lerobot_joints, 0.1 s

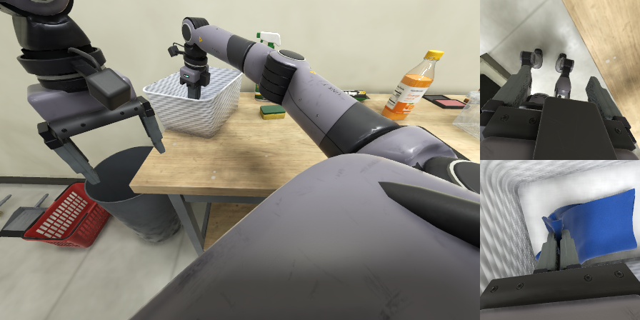R joints 98 26 -83 33 -91 86 -20, 658 -334 94, 25 9 -96, 45 -89 3, 9. L joints 114 -4 -87 72 -68 98 -102, 399 -60 162, 0 0 -100, 0 -100 0, 94. Torso joints 302. Camera 119 -57 351, 53 -50 -68, -68 -73 0
{"right_j1.pos": 97.6, "right_j2.pos": 26.4, "right_j3.pos": -83.2, "right_j4.pos": 33.0, "right_j5.pos": -91.1, "right_j6.pos": 86.2, "right_j7.pos": -20.4, "right_grip.pos": 10, "left_j1.pos": 113.7, "left_j2.pos": -3.5, "left_j3.pos": -87.1, "left_j4.pos": 71.9, "left_j5.pos": -67.8, "left_j6.pos": 98.3, "left_j7.pos": -102.3, "left_grip.pos": 100, "t1.pos": 301.5}

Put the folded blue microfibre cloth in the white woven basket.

{"right_j1.pos": 97.0, "right_j2.pos": 26.2, "right_j3.pos": -83.2, "right_j4.pos": 32.3, "right_j5.pos": -91.0, "right_j6.pos": 85.8, "right_j7.pos": -20.8, "right_grip.pos": 5, "left_j1.pos": 113.7, "left_j2.pos": -3.5, "left_j3.pos": -87.1, "left_j4.pos": 71.9, "left_j5.pos": -67.7, "left_j6.pos": 98.4, "left_j7.pos": -102.3, "left_grip.pos": 100, "t1.pos": 301.4}
